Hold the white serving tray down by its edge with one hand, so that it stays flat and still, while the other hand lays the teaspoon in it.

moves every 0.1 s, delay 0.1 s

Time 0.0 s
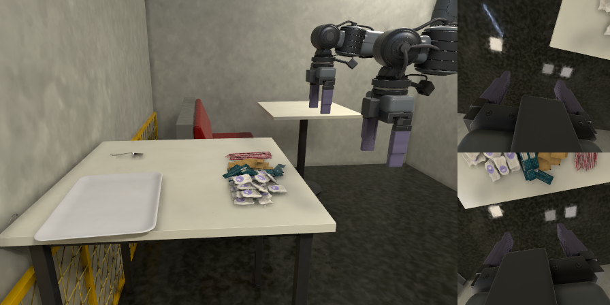C518 R569545500497600494495506600094e660496511 L577552409499600498496502600094e667495392

hold
B502499500
B509498502
B518496504
B528493506
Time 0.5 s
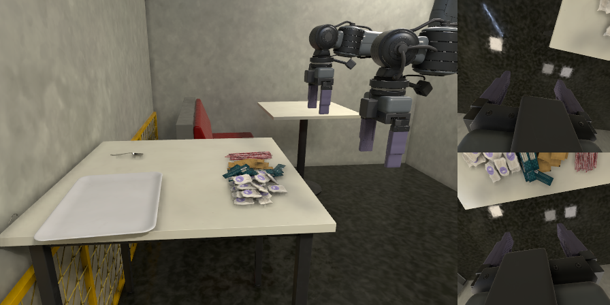C518 R567546500497600494495506600094e658496512 L575552409499600498495502600094e665495393

B536491507
B543489508
B549488510
B554487511
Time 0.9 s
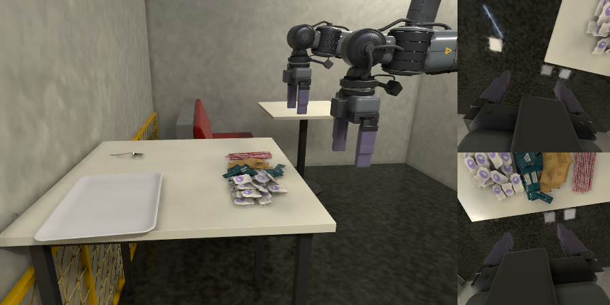C518 R548546500497600494493506600094e641496513 L558552409499600498493502600094e651495395

B559486512
B563485512
B565484513
B565484513
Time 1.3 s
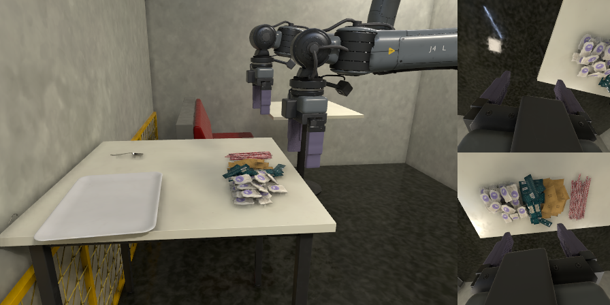C518 R519545499497600493489506599094e613496515 L532552408499600498489502599094e627495397

B564484513
B563485512
B560486512
B556486511
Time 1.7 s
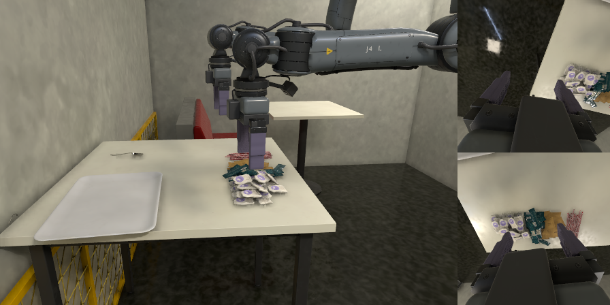C518 R488545496498600493485506599094e580496517 L505552407499600498485502599094e600495399

B550487510
B544489509
B537491508
B528493506
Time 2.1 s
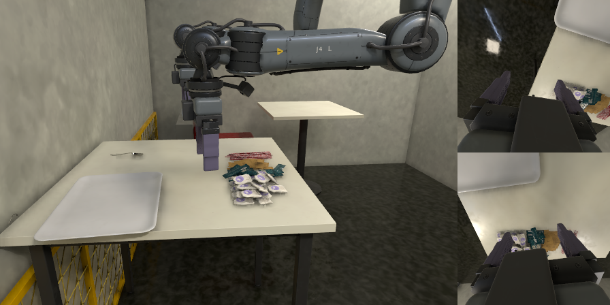C518 R464545493498600493482506598094e555496517 L484552404499600498482502598094e578495400

B520495504
B511497502
hold
hold
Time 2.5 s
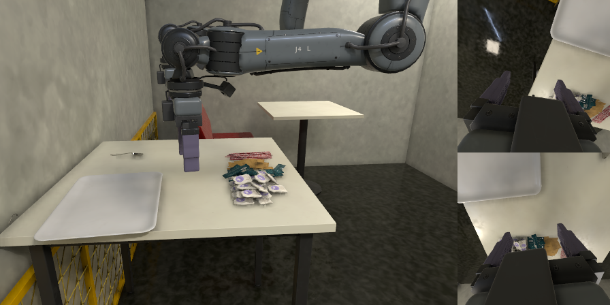C518 R456545492498600493481506598094e544496516 L476552403499600498481502598094e569495400

hold
hold
hold
hold
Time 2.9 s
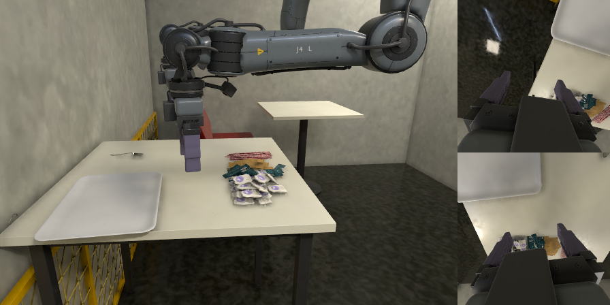C518 R457545492498600493481506598094e545496516 L477552403499600498481502598094e569495400

R492500507500501501490 L496498503500496501483
R483499516499502502480 L491495506500492502465
R474498523499503504500 L487493509499489502500
R469497527499505505470 L486492509499486502460
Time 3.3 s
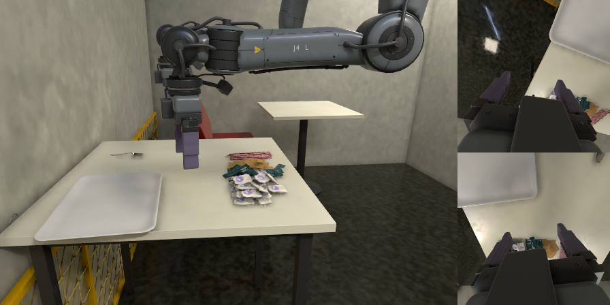C518 R451545497496600492483507598094e543495516 L475550405498600498473502596094e568495400

R464496533499506506500 L485492509499484503460
R460494536499506507480 L485491510498483503460
R460495537500507507500 L485490510498483503500
R461497537500507508490 L485490509498483503460
